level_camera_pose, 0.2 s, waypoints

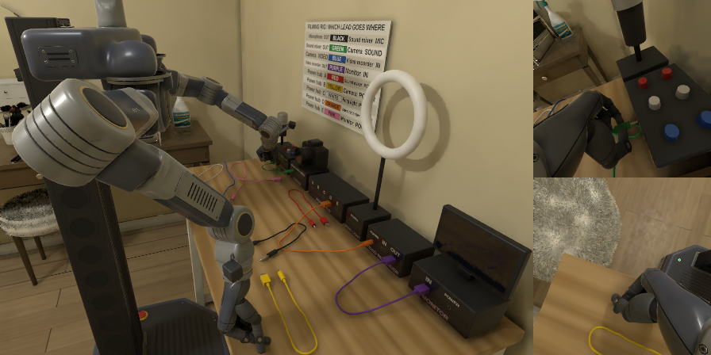R -3 542 423, 69 71 -16, -72 64 -25, 0, tips 30 55 118, 19 39 121, 6 45 63, -10 43 56, -22 42 51. L 39 540 1279, 29 95 9, 43 -5 -90, 1, tips 18 -35 106, 19 -56 108, 7 -45 62, -11 -43 56, -22 -42 51. Base. Camera 567, 0 43 91, 100 0 0
R499635356569571484428564475000t500500500i500500500m500500500r500500500l500500500 L510635570529595509543495410001t500500500i500500500m500500500r500500500l500500500 B500500500

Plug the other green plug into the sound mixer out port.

Rt492522487i506475482r499500499l501500501 L510635570529595509543495410000t502490495i501511494
